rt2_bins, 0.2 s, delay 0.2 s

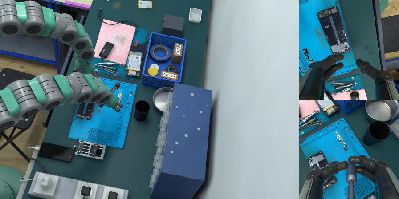R 722 55 116, 35 25 -91, 57 -82 0, 0, tips 0 -10 130, 12 6 131, -12 9 131. L 631 219 93, 0 0 -100, -70 71 0, 28, tips 0 25 145, 12 -21 146, -12 -21 146. Camera 455 -762 1531, 26 48 -84, 95 -29 13

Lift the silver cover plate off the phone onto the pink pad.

0 128 128 128 128 128 128 255 128 128 128 128 128 128 128 128 128 131 120 126 129 128 86 196 128 131 129 128 125 129 128 125 129
